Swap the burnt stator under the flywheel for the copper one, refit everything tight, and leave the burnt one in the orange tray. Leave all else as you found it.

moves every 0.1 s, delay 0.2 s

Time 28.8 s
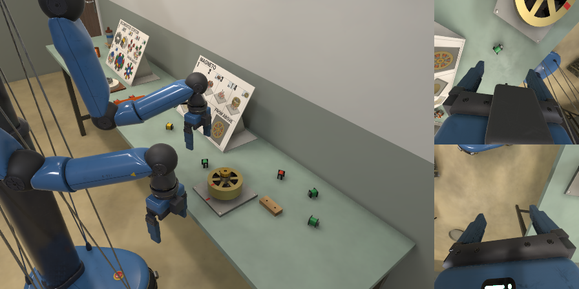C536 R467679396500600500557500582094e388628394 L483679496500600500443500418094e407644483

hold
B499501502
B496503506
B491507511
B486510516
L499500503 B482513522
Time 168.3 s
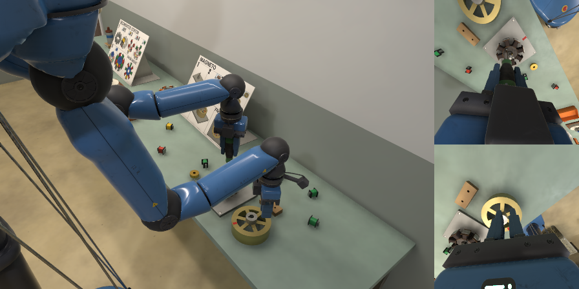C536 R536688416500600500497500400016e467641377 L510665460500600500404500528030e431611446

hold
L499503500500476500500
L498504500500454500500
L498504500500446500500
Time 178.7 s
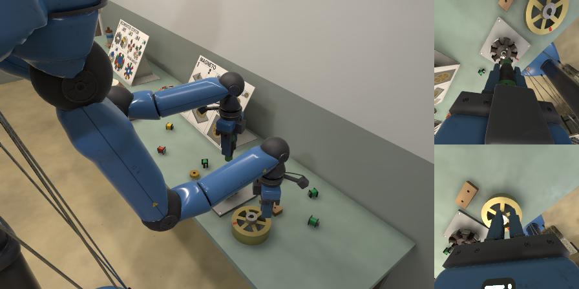C536 R536688416500600500497500400016e467641377 L509664460500600500437500423030e431612446

L500499500500551500500
L500499500500551499500
L500500500500548499500
L500504500500536500500
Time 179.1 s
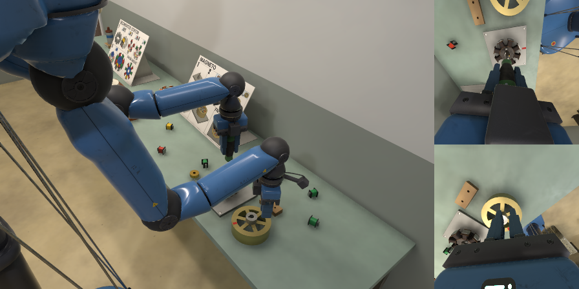C536 R536688416500600500497500400016e467641377 L509664460500600500401500490030e431612446

L500507499500523500500
L500506500501512500500
hold
hold
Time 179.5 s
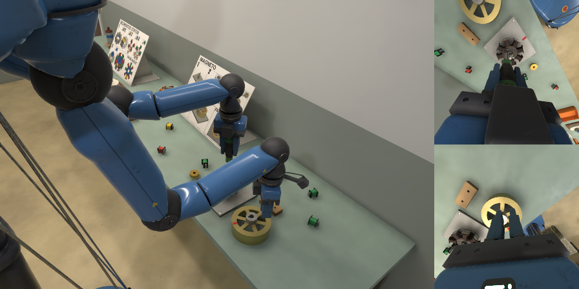C536 R536688416500600500497500400016e467641377 L510665460500600500404500528030e431612446

hold
L499504500500477500500
L499504500500455500500
L499504500500447500500
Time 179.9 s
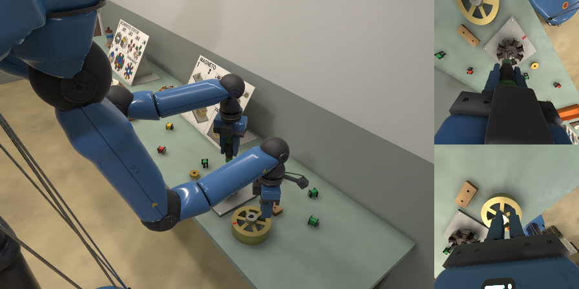C536 R536688416500600500497500400016e467641377 L510665460500600500403500525030e431612446

L499504500500447500500
L499504500500447500500
L499504500500446501500
L499504500500446501500
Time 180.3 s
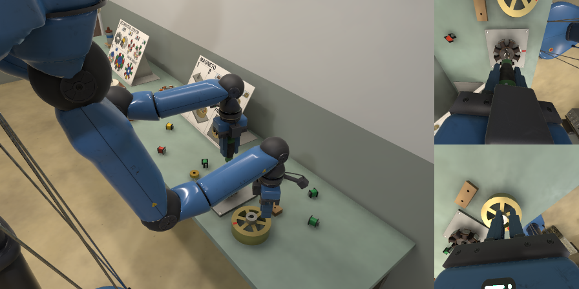C536 R536688416500600500497500400016e467641377 L509665460501600500414501450030e431612445

L499504500500446500500
L498504500500446500500
L499504500500447500500
L499504500500447500500
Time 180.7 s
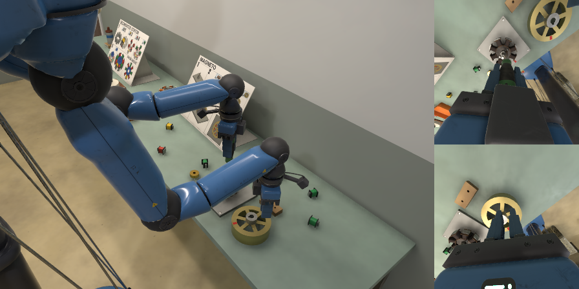C536 R536688416500600500497500400016e467641377 L509665460500600500477500403030e431612445

L499504500500446501500
L499504500500446501500
L499504500500446501500
L499504500500446500500
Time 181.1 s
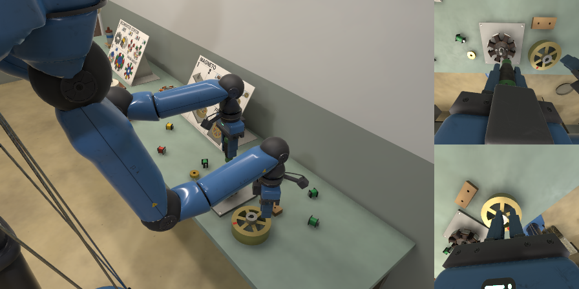C536 R536688416500600500497500400016e467641377 L509665459500600500553500415030e431612445

L500504500500447500500
L500504500500447500500
L500504500500446500500
L500504500499446500500
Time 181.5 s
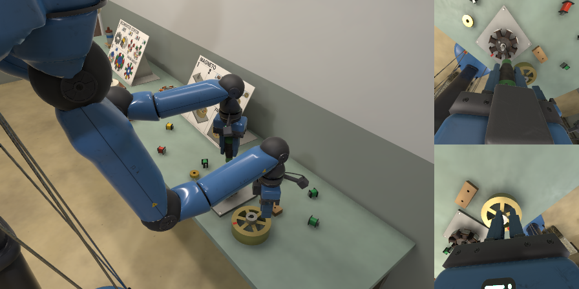C536 R536688416500600500497500400016e467641377 L509665459500600500598500479030e431612445

L500504500499446501500
L500504500500446501500
L499504500500450500500
L499504500500469500500
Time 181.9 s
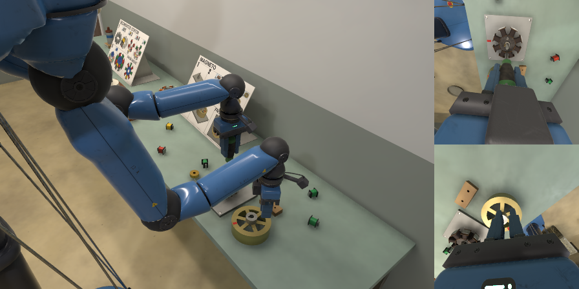C536 R536688416500600500497500400016e467641377 L510665459500600500577500564030e431611445

hold
L499504500500497500500
hold
hold
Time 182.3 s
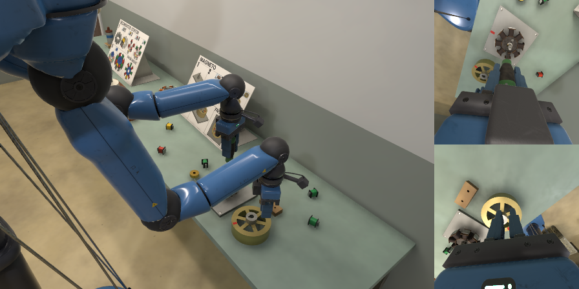C536 R536688416500600500497500400016e467641377 L510665459500600500557500582030e431612445

R499493503500508500500 L499499500500504501500
R498486507500518500500 L499494500500508501500
R496488512500531500500 L500483500500507501500
R494494515500543500500 L499473500
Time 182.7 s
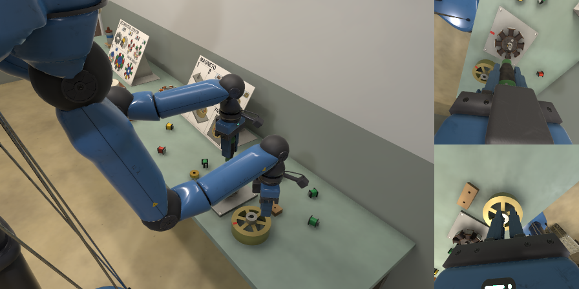C536 R535686417500600500488500401016e467641377 L510664459500600500560499580030e431612445

R493498517500550500500 L499467500500501500500
R492499518500552500500 L498467503500502499500
R492499518500553500500 L495481512500505498500
R492500518500553500500 L489499523500509497500
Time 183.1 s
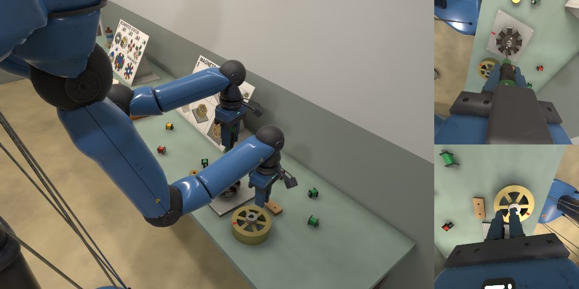C536 R533684424500600500430500429016e468641379 L509653459500600500565500576030e432610445

R491501518500552500500 L480511535501514496500
R490500518500552500500 L473517544503518494500
R490499518500553500500 L468518545504520493500
R490499518500553500500 L464516542505521494500
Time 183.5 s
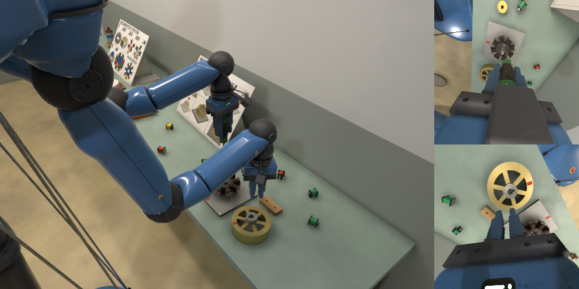C536 R529684432500600500400500501016e468640382 L503653471506600501577495564030e427615449

R490499517500553500500 L462514539506520495500
R489500517501552500500 L460512536507520495500
R489500516501552500500 L458509533509520496500
R488500516500553500500 L456507530510520497500
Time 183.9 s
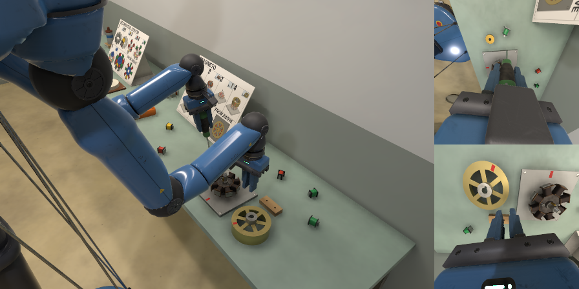C536 R525684440500600499432500573016e468639386 L487660490517598505591483537030e411627455

R488499517500553500500 L454506526510519497500
R488499517501553500500 L452505523511519498500
R487499517501553500500 L451502520512519499500
R486499516500552500500 L452500516513519500500
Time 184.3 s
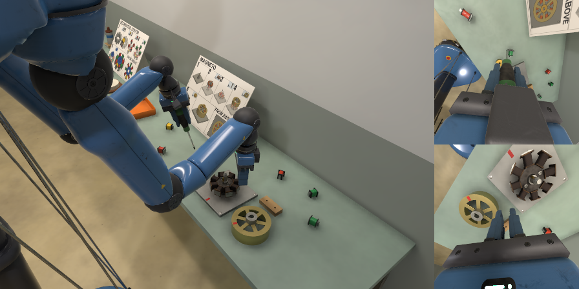C536 R520684448500600500505500600016e467639388 L467663502525596514596474505030e394637454

R487499515500552500500 L451498513513519501500
R487500514500552500500 L450496510514518502500
R488503512501544500500 L450493506514518503500
R490507510501534500500 L451490503515518504500
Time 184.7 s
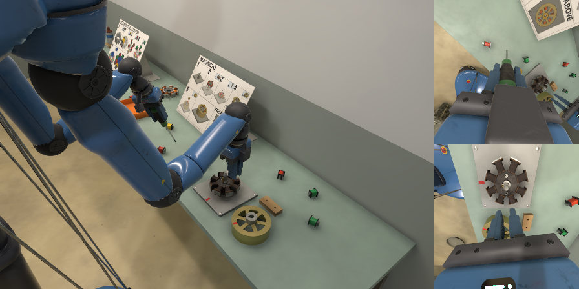C536 R514684455500600500575500566016e466638392 L445663509531592524593476472030e377643447

R494514505500521500500 L453488500515516505500
R498517501 L457487498514515505500
R500511499500502500500 L469489497511511505500
L481492497507507504500
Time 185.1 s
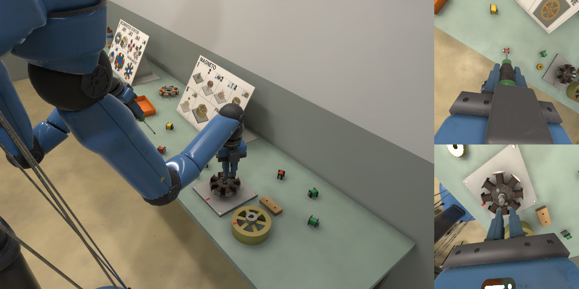C536 R510688458500600500596500528016e465638393 L424658510533587536583491445030e363645435

L492496499504503502500
L498499500
L500500500500500500500
L500500500
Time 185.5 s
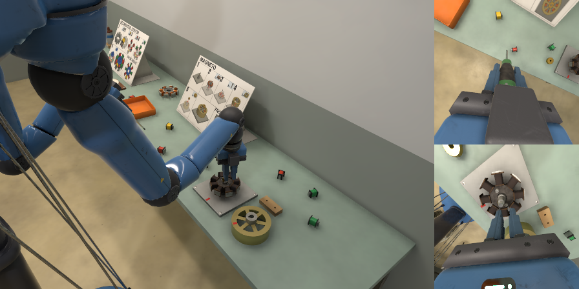C536 R511690458500600500596500527016e465638393 L416655509533585541578500437030e358645427

R500500500
hold
hold
R500505500
R499511500
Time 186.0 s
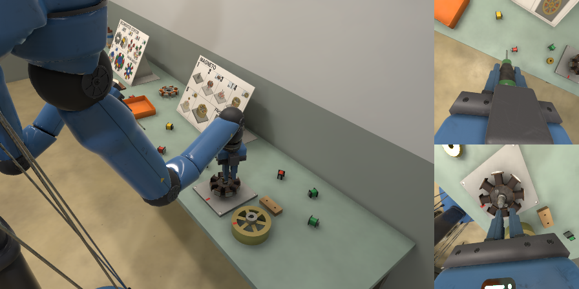C536 R511690458500600500596500527016e465638393 L416655509533585541578500437030e358645428

R499517500
R500519500
R500514500
R500508500
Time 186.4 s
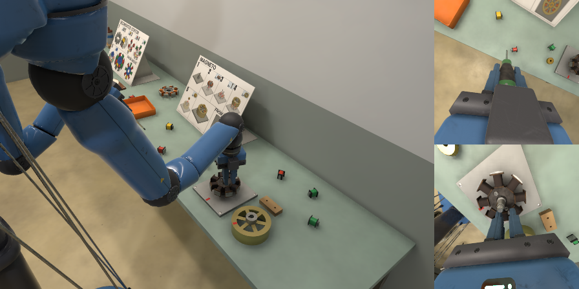C536 R510696458500600500596500527016e464638392 L416655509533585541578500437030e358645428

hold
hold
R500501500500500500497
hold
hold
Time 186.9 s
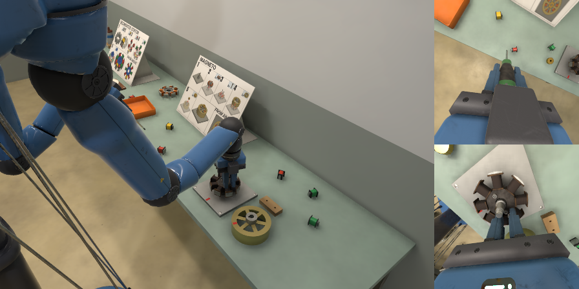C536 R511699458500600500596500527016e465638392 L416655509533585541578500437030e358645428

hold
R500501499500500500497
hold
R499501499500500500497
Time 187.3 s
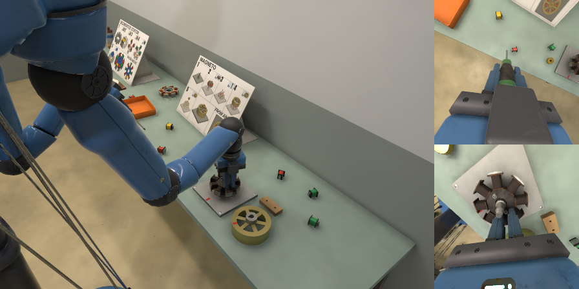C536 R511699458500600500596500527009e465638393 L416655509533585541578500437030e358645428

hold
hold
hold
R500491500
R500481499
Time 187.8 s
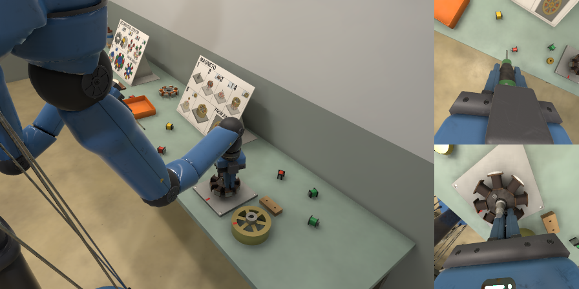C536 R511699458501600500596499527008e464638392 L416655509533585541578500437030e358645428

R503473498500500500497
R509472496500502500500
R498504500500500500500
R493517502500499500507
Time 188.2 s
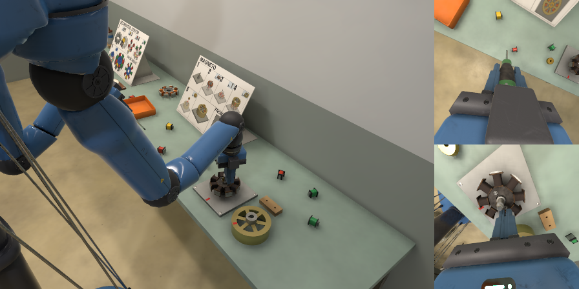C536 R512690457501600500596499527002e465638393 L416655509533585541578500437030e358645428

R497508501500499500490
hold
hold
R499496500500500500516
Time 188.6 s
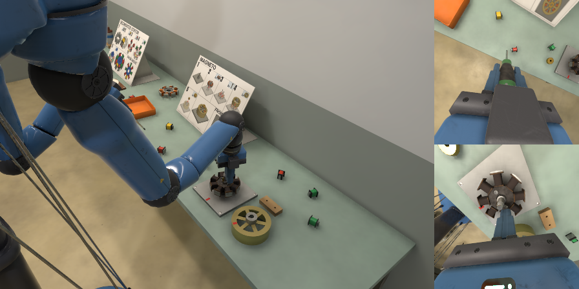C536 R511693458500600500596500527000e464638392 L416655509533585541578500437030e358645428

R499491500
R500488500
R500489501
R500496501
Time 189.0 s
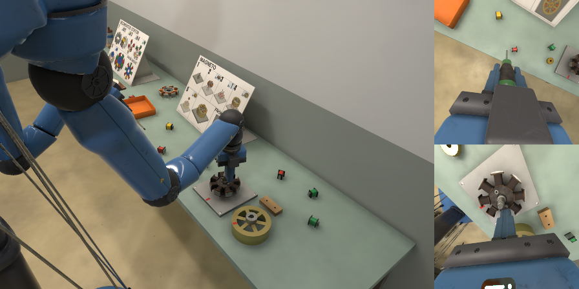C536 R511691458500600500596500527003e465638392 L416655509533585541578500437030e358645428

R500504500
R500505500
hold
hold
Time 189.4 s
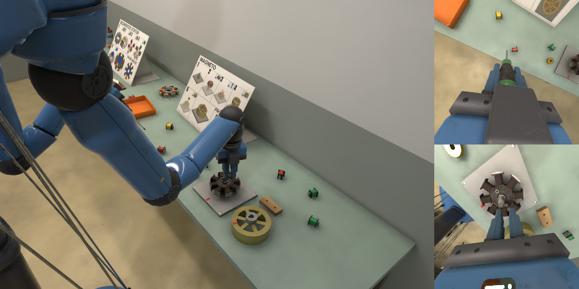C536 R511690458500600500596500527016e465638393 L416655509533585541578500437030e358645428

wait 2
R500506499
R500512499
R500517499
R500518499
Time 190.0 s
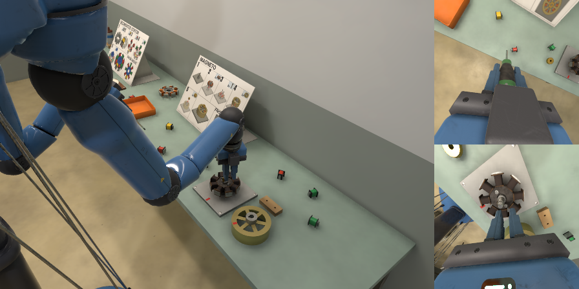C536 R511691458500600500596500527016e465638393 L416655509533585541578500437030e358645428

R500514499
R500508500
R500503500501500499500
hold
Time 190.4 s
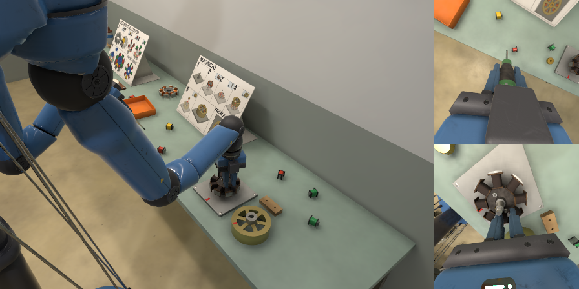C536 R511698458500600500596500527016e465638392 L416655509533585541578500437030e358645428

hold
R499501500500500501497
hold
R500501500500500500500
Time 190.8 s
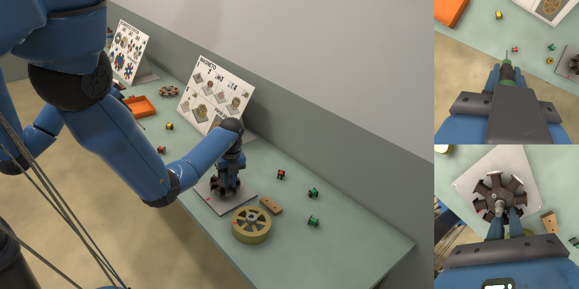C536 R511699458501600501596499527016e464638392 L416655509533585541578500437030e358645428

hold
R500501500500500500497
R500501500500500500497
R500501500500500500497
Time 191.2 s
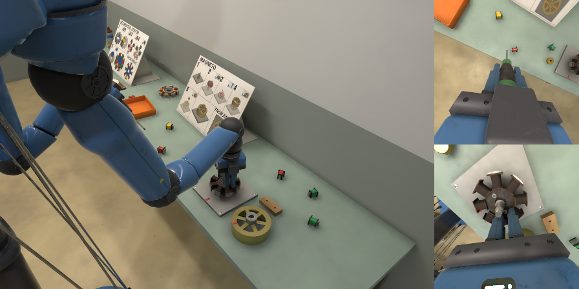C536 R511699458501600501596499527013e464638392 L416655509533585541578500437030e358645428

hold
hold
hold
R500491500500500500497
R501481499
